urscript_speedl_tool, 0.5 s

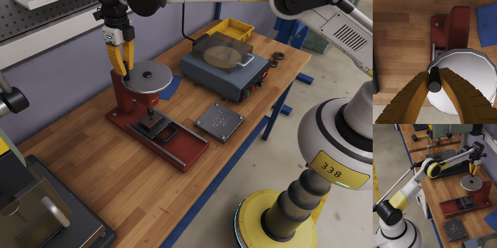R -184 526 695, 0 100 -1, 42 1 91, 16. Camera 1720, 3 75 66, 100 -4 0

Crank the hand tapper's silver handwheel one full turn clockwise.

speedl(in_tool([0.022, 0.050, 0.000, -0.01, -0.01, 0.68]), a=5)
rq_move(244)
